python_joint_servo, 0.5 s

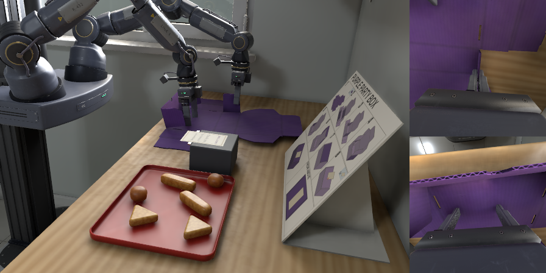R joints -38 67 -14 79 -13 38 41, 516 65 16, 14 0 -99, -1 100 0, 85. L joints 5 66 10 47 -32 70 14, 653 219 54, -2 1 -100, -4 100 1, 2. Torso joints 559. Base. Camera 817 -1092 437, -19 90 -38, 97 23 5
right.servo_j([-0.664, 1.173, -0.242, 1.386, -0.235, 0.671, 0.718])
right.gripper.move(0.085)
left.servo_j([0.085, 1.159, 0.173, 0.828, -0.551, 1.227, 0.239])
left.gripper.move(0.002)
torso.move(0.559)
base.move(0.000, 0.000, 0.000)

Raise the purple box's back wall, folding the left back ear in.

right.servo_j([-0.658, 1.186, -0.243, 1.387, -0.237, 0.657, 0.716])
left.servo_j([0.103, 1.032, 0.180, 1.080, -0.622, 0.982, 0.339])
left.gripper.move(0.004)
torso.move(0.558)
